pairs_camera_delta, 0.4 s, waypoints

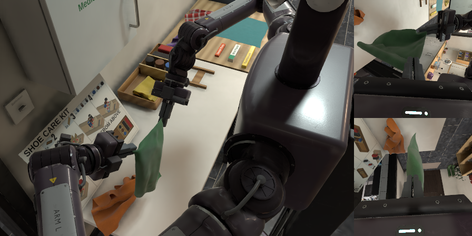R -46 14 972, -29 95 10, 91 31 -26, 2. L -122 82 813, 54 -8 84, 43 -83 -35, 3. Base. Camera 1781, 0 -67 -74

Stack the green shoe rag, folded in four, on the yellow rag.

R: position x=+0 y=-2 z=+0 rotation rx=+0.1 ry=+0.1 rz=-0.1 grip=+1 | L: position x=-1 y=+2 z=+1 rotation rx=-0.8 ry=-0.1 rz=-1.7 grip=+1 | base forward=+0 left=-1 turn_left=+0.0
